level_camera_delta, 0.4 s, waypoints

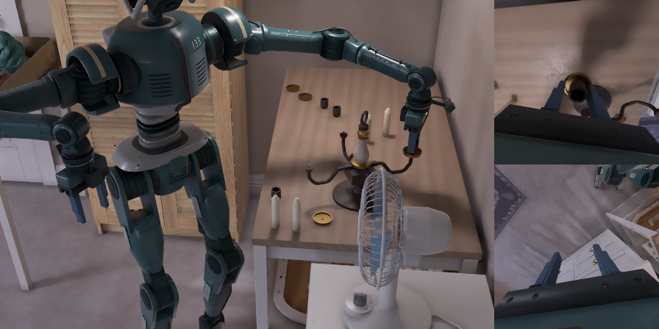R -384 858 1154, 7 100 -6, 58 1 81, 60. L 453 962 1570, 0 100 0, -43 0 -91, 42. Base. Camera 1940, -2 54 84, 100 3 0

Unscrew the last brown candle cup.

L500500500500500500493 B500500500
